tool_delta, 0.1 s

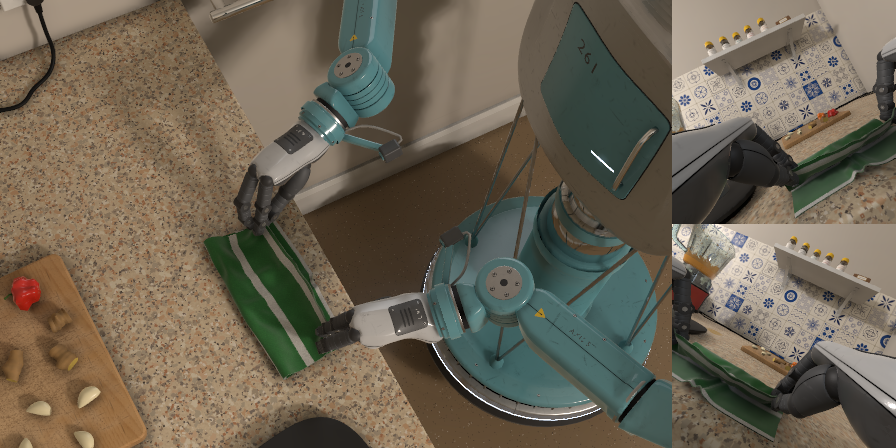R -47 1159 567, -32 78 -54, -71 -57 -41, 0, tips 12 40 125, 19 49 125, 4 49 125. L 41 1159 417, -64 77 2, 71 57 42, 0, tips 14 -39 126, 23 -49 125, 5 -50 127. Camera 2094, 4 90 44, 100 -4 0

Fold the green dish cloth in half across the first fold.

R500500500500500500501t505520493i500488495m500494497 L500500500t502477492i497513495m500509496
